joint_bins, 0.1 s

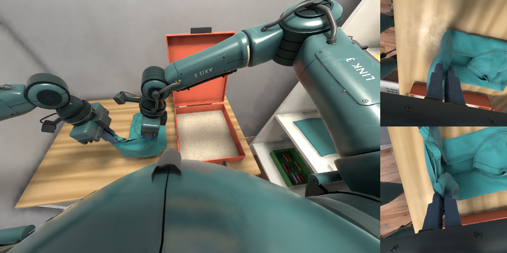R joints 102 8 -107 103 -82 54 2, 365 103 162, -1 32 -95, 100 0 -1, 5. L joints 90 66 -96 125 93 -76 -32, 365 220 158, 0 -19 -98, 100 0 0, 5. Torso joints 415. Base. Camera 105 -10 534, 60 -8 -80, -13 -99 0

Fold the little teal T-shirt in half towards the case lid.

128 128 128 128 128 128 128 10 128 128 128 128 128 128 128 16 128 127 128 128
